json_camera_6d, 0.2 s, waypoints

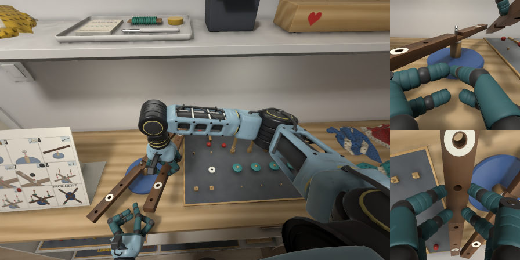R -97 126 542, 0 70 72, -99 -10 10, 21, tips 18 -16 129, 19 22 131, -19 16 130, -19 -11 127. L -197 253 528, -7 -68 73, 100 -5 5, 0, tips 1 0 132, 19 -13 106, -19 -13 105, -19 13 105. Base. Head -24 46. Camera 627, 0 -70 -72
{"right": {"position": [-0.097, 0.126, 0.542], "rotation": [-0.135, 0.710, -0.692, -0.991, -0.095, 0.096], "gripper": 0.021, "thumb": [0.018, -0.016, 0.129], "index": [0.019, 0.022, 0.131], "middle": [-0.019, 0.016, 0.130], "ring": [-0.019, -0.011, 0.127]}, "left": {"position": [-0.197, 0.253, 0.528], "rotation": [-0.008, -0.728, -0.685, 0.998, -0.054, 0.046], "gripper": 0.000, "thumb": [0.001, 0.000, 0.132], "index": [0.019, -0.013, 0.106], "middle": [-0.019, -0.013, 0.105], "ring": [-0.019, 0.013, 0.105]}, "base": [0.000, 0.000, 0.000], "head": [-0.420, 0.799]}

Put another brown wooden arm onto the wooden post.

{"right": {"position": [-0.108, 0.123, 0.543], "rotation": [0.065, 0.720, -0.691, -0.998, 0.049, -0.043], "gripper": 0.006, "thumb": [0.019, 0.008, 0.117], "index": [0.019, -0.023, 0.101], "middle": [-0.019, -0.020, 0.106], "ring": [-0.019, 0.019, 0.107]}, "left": {"position": [-0.197, 0.254, 0.527], "rotation": [-0.008, -0.735, -0.678, 0.998, -0.053, 0.046], "gripper": 0.000, "thumb": [0.002, 0.000, 0.133], "index": [0.019, -0.012, 0.106], "middle": [-0.019, -0.013, 0.106], "ring": [-0.019, 0.013, 0.106]}, "base": [0.001, 0.000, -0.001], "head": [-0.419, 0.799]}
